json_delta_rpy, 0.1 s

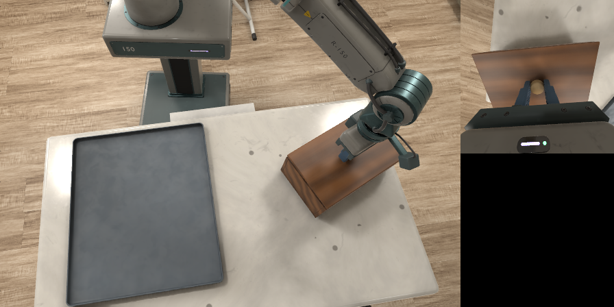R 499 494 117, 0 0 -100, 55 -84 0, 27. Camera 781 224 772, -38 0 -92, -2 100 1

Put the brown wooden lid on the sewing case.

{"arm": {"position": {"x": -0.3, "y": 0.8, "z": -2.7}, "grip": 0.00}}
